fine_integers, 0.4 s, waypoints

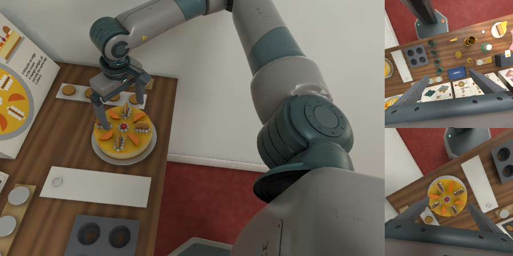R 450 -427 179, 1 0 -100, 50 87 0, 123. L 476 214 432, 0 0 -100, 0 100 0, 128. Base. Camera 245 -4 801, -1 -56 -83, -98 -17 13
44989,-42727,17913,8124,30291,56,12278,47560,21429,43248,13,-31392,-13,12800,0,0,0

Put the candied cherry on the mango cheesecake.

43786,-41740,22854,8129,30331,49,12800,47586,21431,43243,6,-31402,3,12800,-19,8,4
